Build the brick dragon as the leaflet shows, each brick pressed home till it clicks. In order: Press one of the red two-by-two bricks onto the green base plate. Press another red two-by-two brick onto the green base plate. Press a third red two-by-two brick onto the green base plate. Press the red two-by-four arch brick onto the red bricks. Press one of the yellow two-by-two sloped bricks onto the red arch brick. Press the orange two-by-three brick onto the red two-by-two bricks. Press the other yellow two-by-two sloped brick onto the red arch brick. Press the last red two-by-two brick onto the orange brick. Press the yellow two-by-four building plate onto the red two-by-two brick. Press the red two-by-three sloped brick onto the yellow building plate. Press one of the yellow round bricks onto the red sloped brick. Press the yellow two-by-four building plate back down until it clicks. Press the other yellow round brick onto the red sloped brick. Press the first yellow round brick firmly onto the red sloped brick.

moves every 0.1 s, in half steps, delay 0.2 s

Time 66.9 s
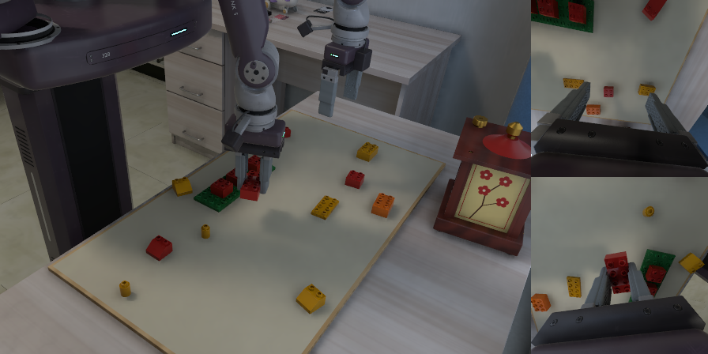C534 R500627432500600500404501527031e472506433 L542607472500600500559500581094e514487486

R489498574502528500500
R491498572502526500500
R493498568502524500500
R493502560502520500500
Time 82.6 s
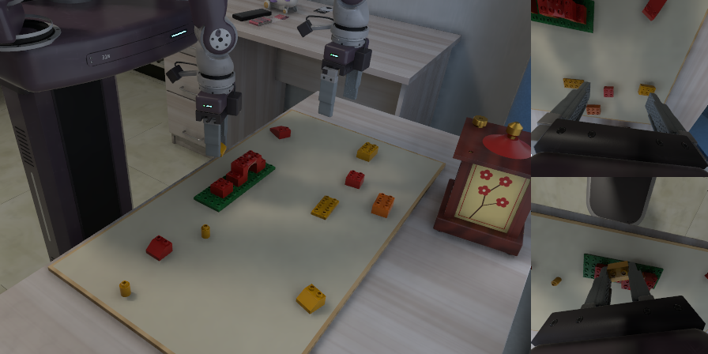C534 R483625456500600500517500599031e460502450 L542607472500600500559500581094e514487486

R521500513500468500500
R519498513500468500500
R519496513500468498500
R519496513500468498500
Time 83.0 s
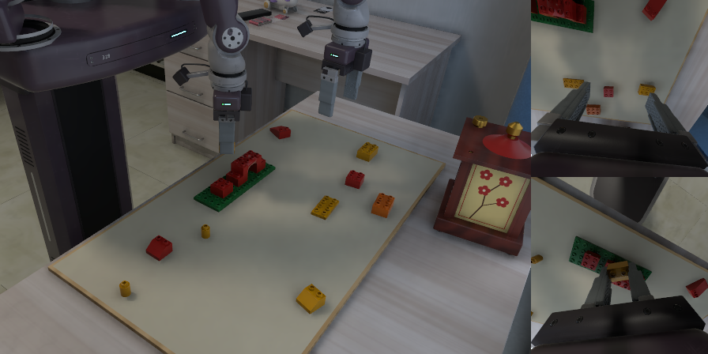C534 R488625459500600500491500600031e462504452 L542607472500600500559500581094e514487486

R519494513500466500500
R517496513500466500500
R517496513500468500500
R519494513500468498500
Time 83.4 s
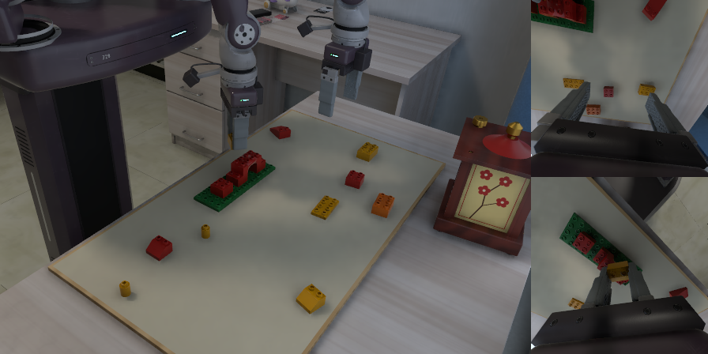C534 R493625462500600500463500593031e463505453 L542607472500600500559500581094e514487486

R517496515500466498500
R517498515500466500500
R519498515500468500500
R521498515500468500500
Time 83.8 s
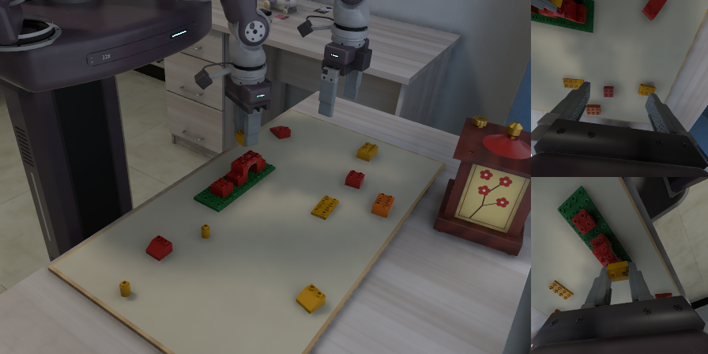C534 R498624466500600500440500580031e465506455 L542607472500600500559500581094e514487486

R519498513500468500500
R518500511502470498500
R514514509502476498500
R512524509500482498500
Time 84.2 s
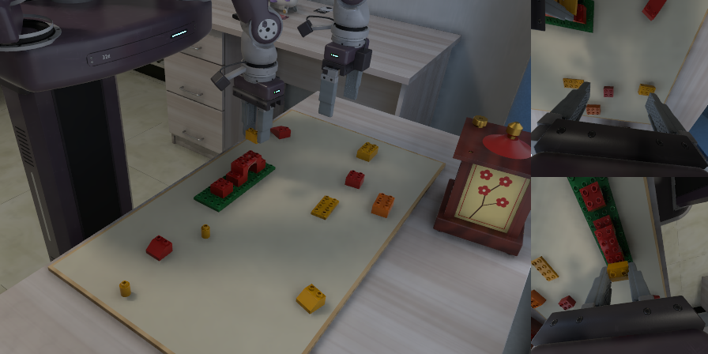C534 R502624468500600500424500565031e467508456 L542607472500600500559500581094e514487486

R506530506
R502530504
R500526500500500500500
R498518500
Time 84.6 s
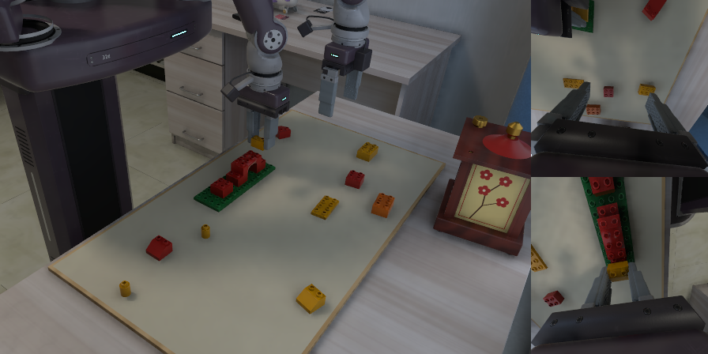C534 R504631470501600500419500559031e469514457 L542607472500600500559500581094e514487486

R496510500
R498504500
R498500498
R496498498
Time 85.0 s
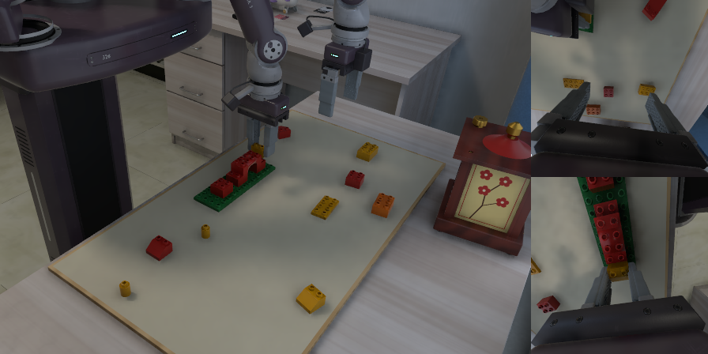C534 R504634470500600500419500559031e470517458 L542607472500600500559500581094e514487486

R496498500
hold
hold
hold
R496500498
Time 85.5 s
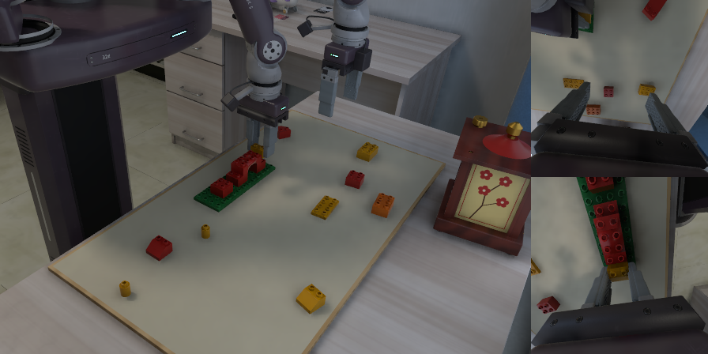C534 R504634469500600500419500559031e470517458 L542607472500600500559500581094e514487486

R496502496
R496502494
R496502496
R496502498
R498502500500498500500
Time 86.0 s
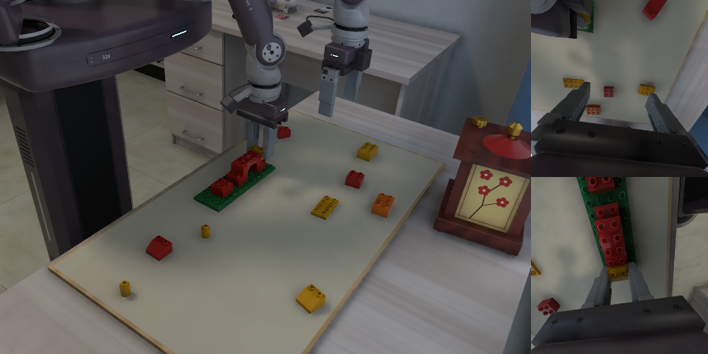C534 R504635469500600500419500559031e470517457 L542607472500600500559500581094e514487486

R498502500
hold
hold
R498504500
R498508500
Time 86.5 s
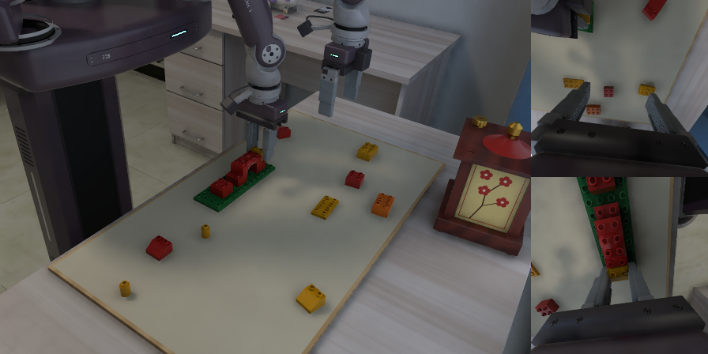C534 R504635469500600500419500558031e470518457 L542607472500600500559500581094e514487486

R498508500
R498508500
R498510500
R498512500
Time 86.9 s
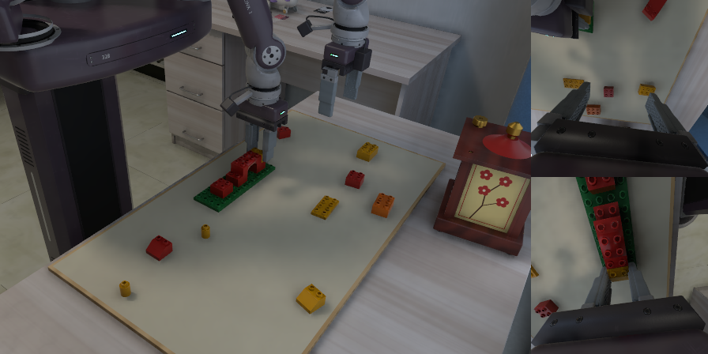C534 R504636469500600500419500558031e470519457 L542606472500600500559500581094e514487486

hold
hold
R498514500
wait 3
R498508500
R498504500500500500518
R498502500
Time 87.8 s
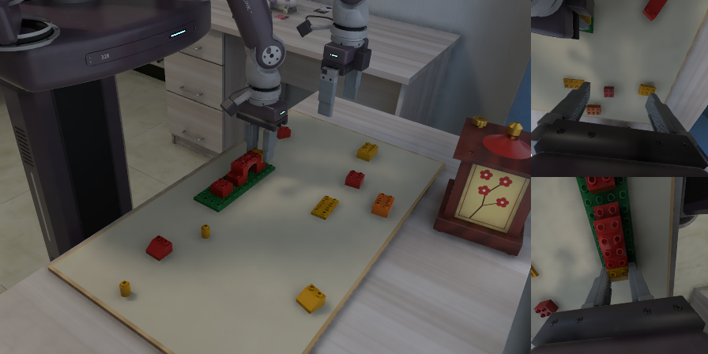C534 R504636469500600500419500558032e471519457 L542607472500600500559500581094e514487486

hold
hold
hold
R496492500
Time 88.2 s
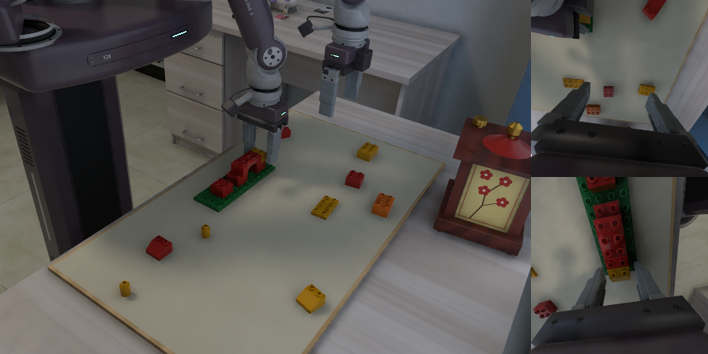C534 R504637469500600500419500558049e471519457 L542606472500600500559500581094e514487486

R498486500
R498480500
R498476500
R498474500
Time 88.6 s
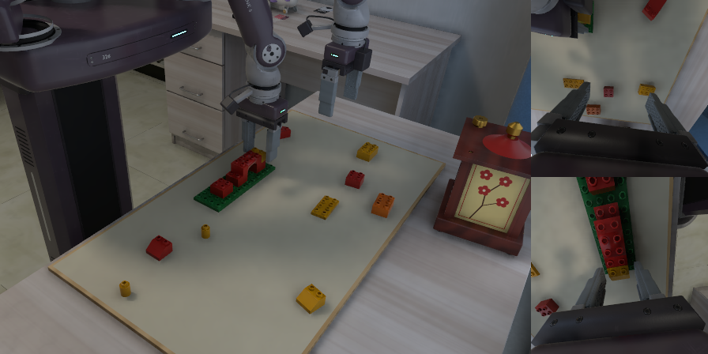C534 R504634469500600500419500558049e470517457 L542607472500600500559500581094e514487486

R498474500
R498480498
R498486498
hold
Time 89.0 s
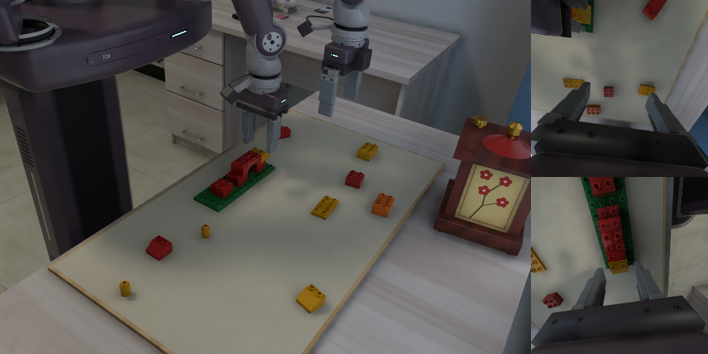C534 R504629469500600500419500558049e469512457 L542607472500600500559500581094e514487486

hold
R498498500
hold
R498498498
R500498490
R503498478500502500500
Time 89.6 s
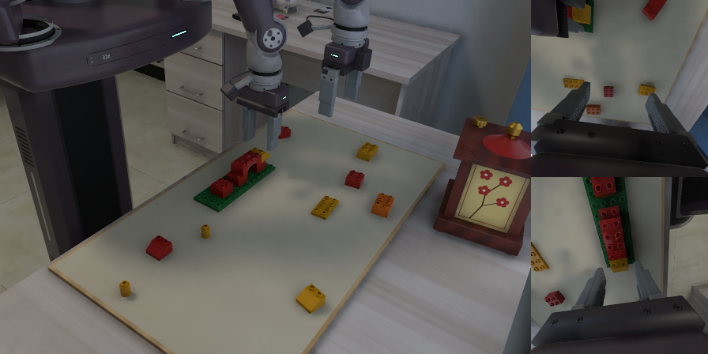C534 R504628468500600500419500558049e468512457 L542607472500600500559500581094e514487486

R506498466500504500500
R508500456500504498504
R511502444500504498500
R513502435500506500500
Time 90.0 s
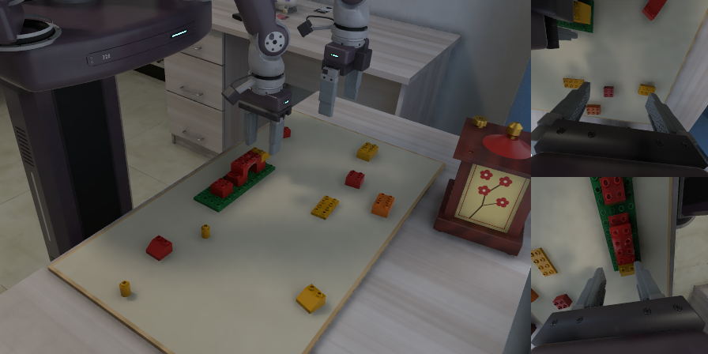C534 R505628461500600500420500560050e470512452 L542607472500600500559500581094e514487486

R515500427500506500500
R513498425500506500500
R511500422498506500500
R512502420498508500500
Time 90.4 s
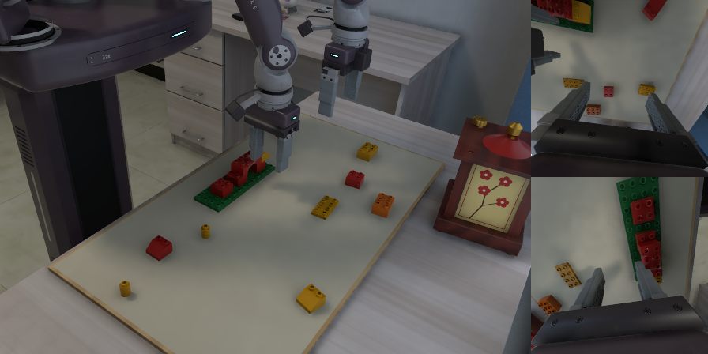C534 R509629446500600501423499563053e472512442 L542607472500600500559500581094e514487486

R514502419498508500500
R518502421498506498500
R515502423498506498500
R513502423498506500500
